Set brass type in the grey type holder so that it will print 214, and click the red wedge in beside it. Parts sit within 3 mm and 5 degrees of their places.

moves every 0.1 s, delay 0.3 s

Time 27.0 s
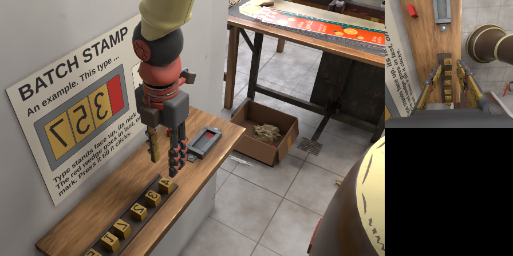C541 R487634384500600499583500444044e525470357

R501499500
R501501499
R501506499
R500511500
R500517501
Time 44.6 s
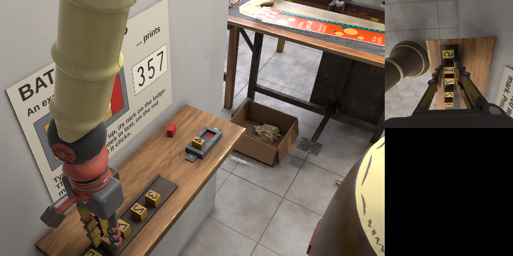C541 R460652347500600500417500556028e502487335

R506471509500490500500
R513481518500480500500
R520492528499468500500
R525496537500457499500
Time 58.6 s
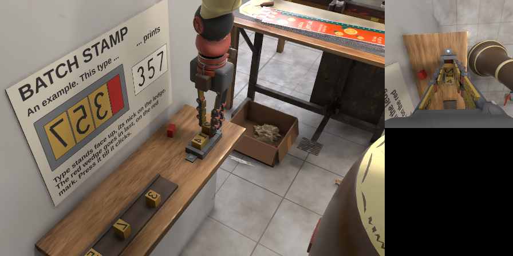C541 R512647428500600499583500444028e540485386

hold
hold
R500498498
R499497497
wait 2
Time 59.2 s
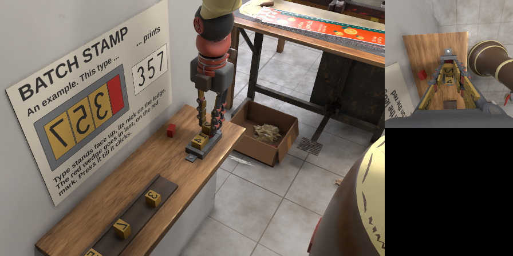C541 R512647428500600499583500444028e540485386

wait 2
R500499498
R499500496
R499502496
R499502496
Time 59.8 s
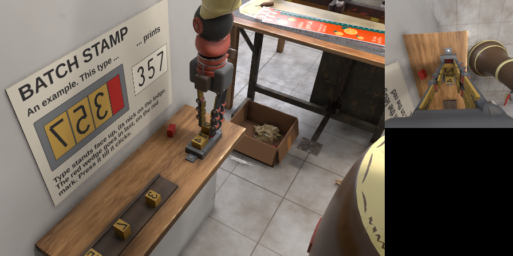C541 R512647428500600499583500444028e540485386

R500502497
R500501498
R500501499
R499500499
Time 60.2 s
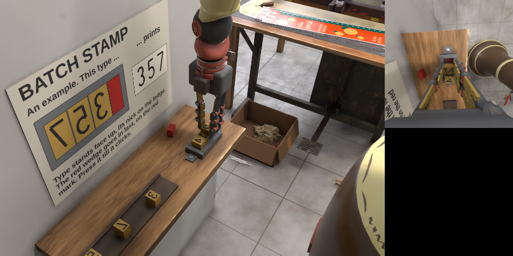C541 R511649427500600499583500444028e539486386

R499501499
R499502499
R499503499
R499503499501500500500
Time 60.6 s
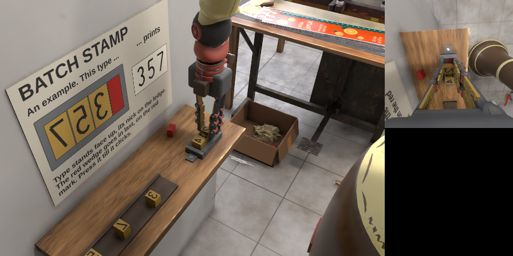C541 R511650427500600499583499444028e538487386

R499503499
R500498499500500500500
hold
hold
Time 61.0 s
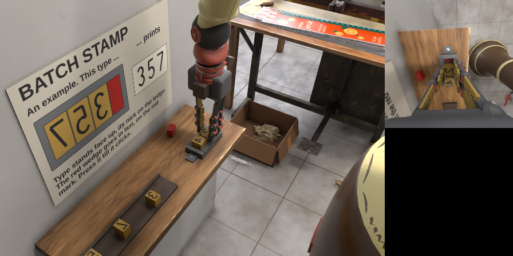C541 R511652426501600499583499444028e538489386

hold
hold
hold
R500498499501500500516
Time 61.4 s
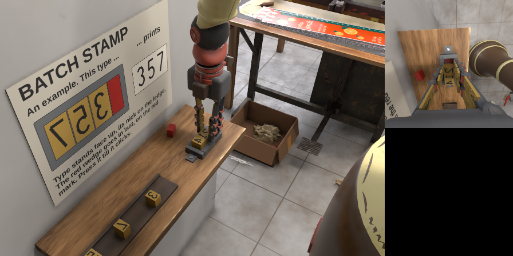C541 R511652426501600499583499445028e538489386

hold
R500497499
R500496499
hold
R501496498
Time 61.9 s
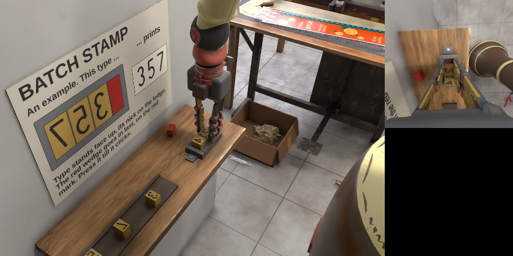C541 R511652426501600500583499445028e538489386

R501496497
R501491498
R501486498
R499481499500501501500
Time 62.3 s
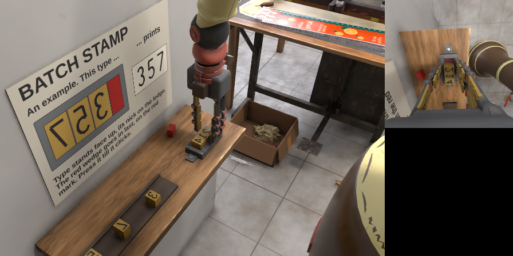C541 R510650426501600500583499445044e538488386

R497479500500504501500
R493486501500513501500
R487494504501524502500
R479499505501536503500
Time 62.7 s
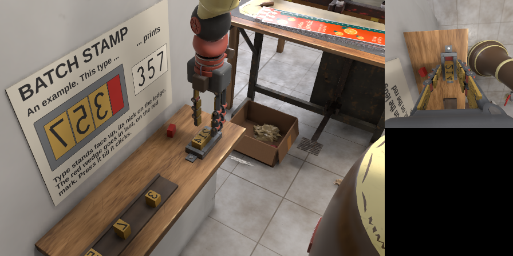C541 R510644426500600500582500442044e539482384

R473498506501545504500
R470497507501550506500
R471498507500552507500
R473498507499548507500
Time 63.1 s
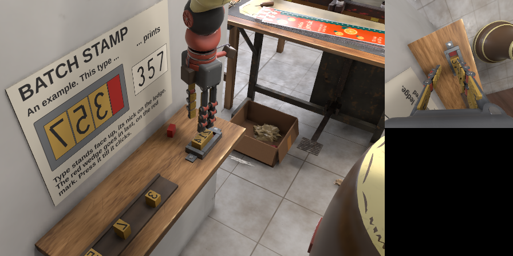C541 R502643429497600502544503410044e536483383

R476497507499541506500
R483501504500525503500
R490506501500509501500
R496507500500501501500
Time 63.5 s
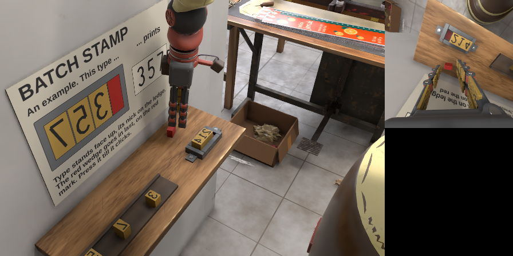C541 R490642433490599506476504403044e532485382

R500505499
R501501499
R500499499
R500499499
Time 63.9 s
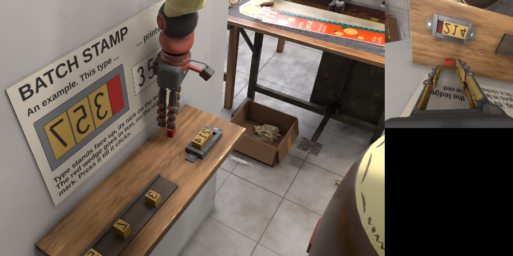C541 R487646433490599507468503405044e530488383

hold
hold
hold
R502501498499499499500
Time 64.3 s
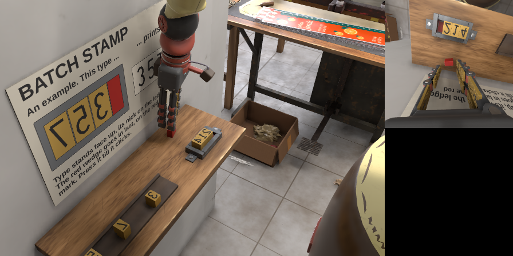C541 R487646433490599507468503405044e530489383

R502505498498498497500
R502512498498498497500
R501516498499498498500
R501514499499499499500
R501507499
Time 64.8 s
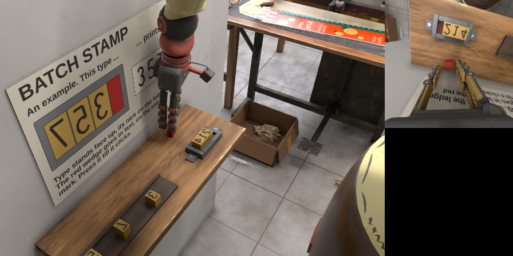C541 R487648433492600505470502405044e529492384

R502502498
R501499498
hold
hold
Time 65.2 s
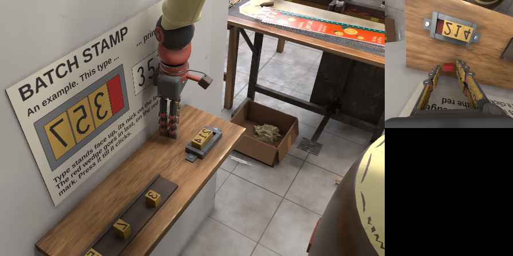C541 R488654433494600503471501404044e528496386

R500498499500500500475
hold
hold
hold
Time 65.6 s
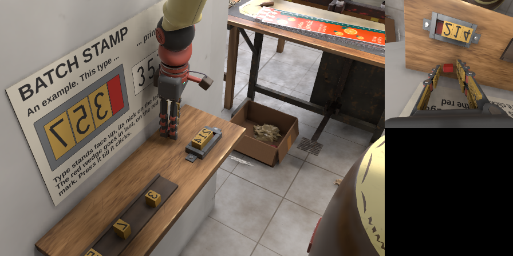C541 R488654433494600503471501404044e528496386

hold
hold
hold
hold
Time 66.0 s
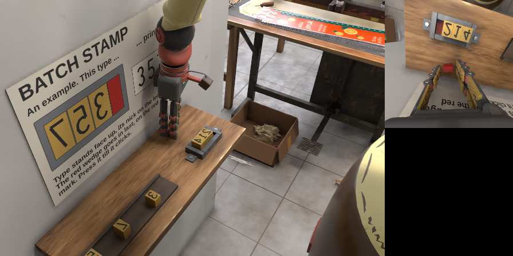C541 R488654433494600503471501404037e528496386

hold
hold
hold
R501493499
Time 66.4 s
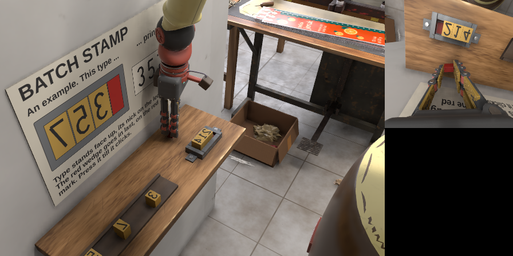C541 R488654433494600503471501404027e528496386

R501485499
R501473499501498500500
R504466498500495499500
R511470498500484499500
R520482498500472499500
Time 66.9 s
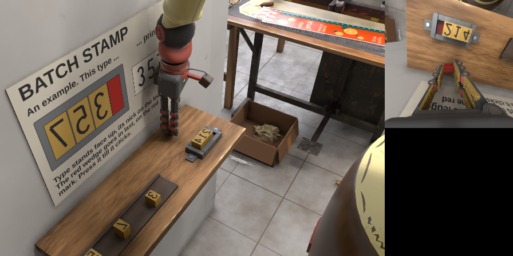C541 R488650433493600503471501404027e529491384

R529492498499461499500
R535496499499454499500
R538499498499450499500
R538500496500450500500
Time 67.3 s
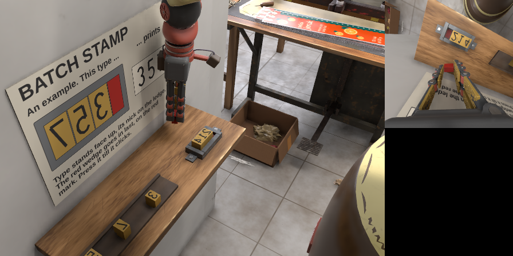C541 R494640433494600502501502400027e535483383

R531500497500458501500
R524502497500467501500
R514509498500480500500
R506515498500491499500
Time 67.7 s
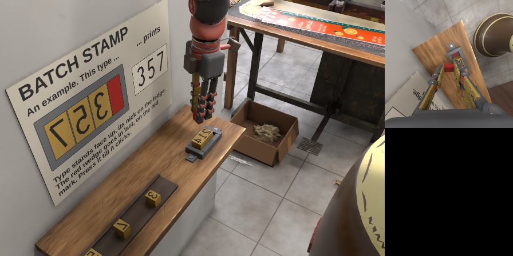C541 R509640432494600496566501425027e544482386

R500514498
R499508499
hold
R501499498
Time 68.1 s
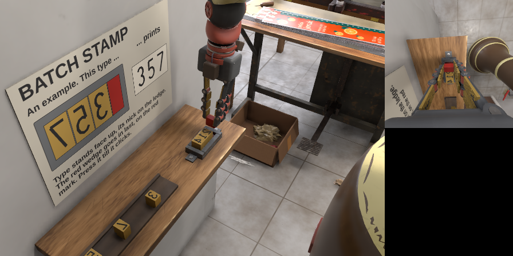C541 R514645432495600494583501444027e544486388

hold
hold
hold
R500499498
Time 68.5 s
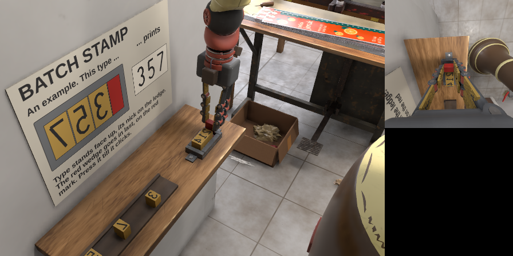C541 R514647432495600495583501444027e544487389

R500501496
R500502495
R500502496
R499502497
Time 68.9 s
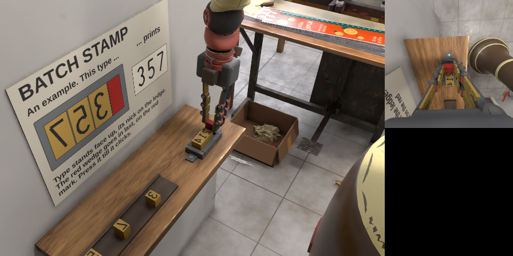C541 R514647431495600495583501444027e544487389

R498502498
R498501498
R499500499
R499500499
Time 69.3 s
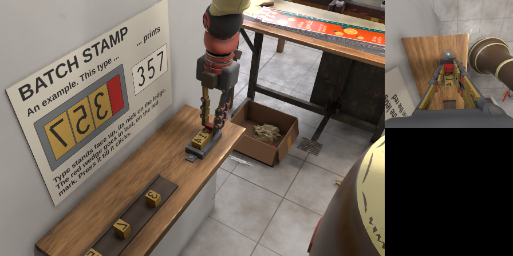C541 R514649430495600495583501444027e543488389

R499500499
R499501499
R500502499500501501500
R500503499
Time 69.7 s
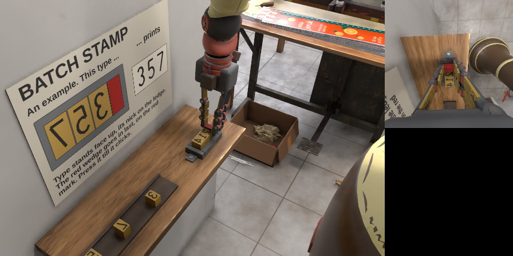C541 R513650430496600495583501444027e543489389

R500503499
R500503499
R500503499
R501503499
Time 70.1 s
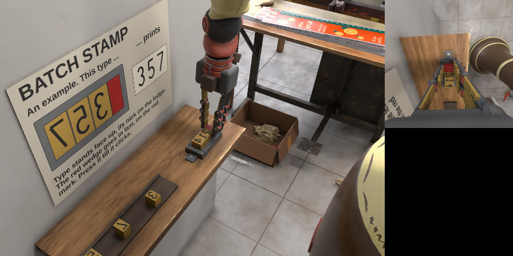C541 R513651430495600495583501444027e543490390

R500503499
R500503499
hold
hold
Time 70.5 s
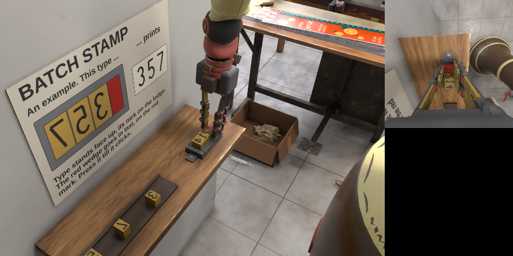C541 R514652430495600494583501444027e543491390

R500500499
R500497499
hold
hold
hold
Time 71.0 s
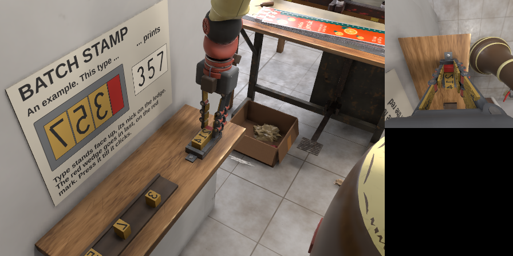C541 R514652430495600494583501444027e543490390

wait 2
R500497499500500500540
R500498499500500500540
R500498499500500500540
R500498499500500500540
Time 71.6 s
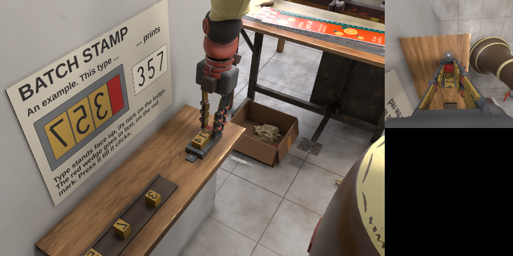C541 R514652430495600494583501444027e543490390

R500498499500500500540
R501498498500500500540
R501498498500500500536
R501497498
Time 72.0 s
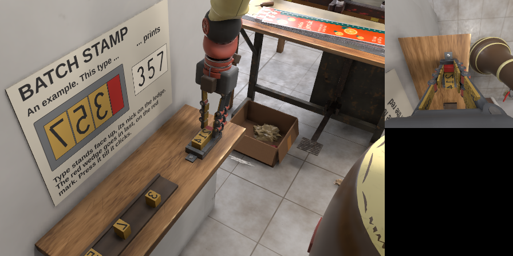C541 R513652431495600494583501444034e543490390

R500492499
R501484499
R502468498501500500500
R504455496502500499500
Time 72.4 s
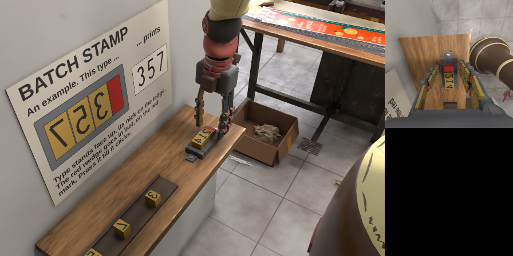C541 R514651430495600494583501444068e543489389

R507450494502500498500
R510455493502500496500
R510468494502500496500
R507481495502500497500
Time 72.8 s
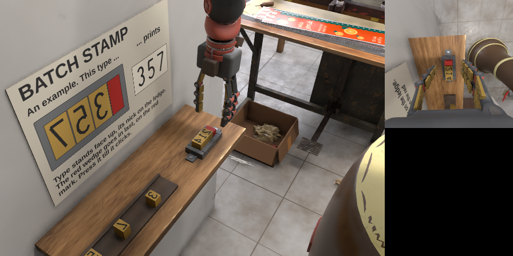C541 R515634430496600497583502444070e547476383

R504491496
hold
hold
hold
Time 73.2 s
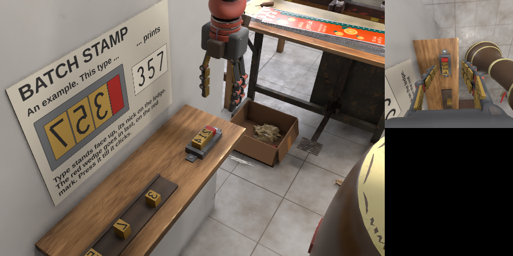C541 R518625428500600500583500444070e549468377

hold
hold
hold
hold
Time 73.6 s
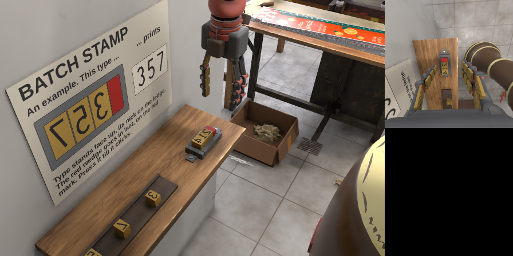C541 R518625428500600500583500444070e549468377

hold
hold
hold
hold
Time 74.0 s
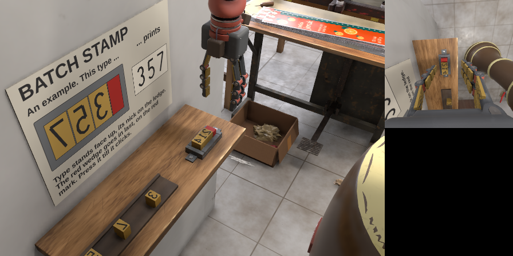C541 R518625428500600500583500444070e549468377

hold
hold
hold
hold
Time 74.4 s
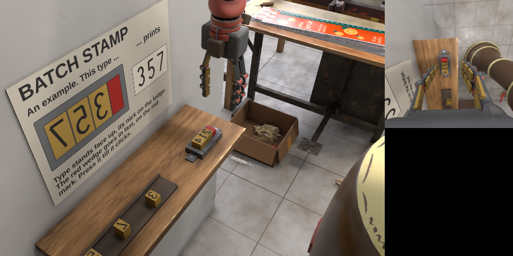C541 R518625428500600500583500444070e549468377

done
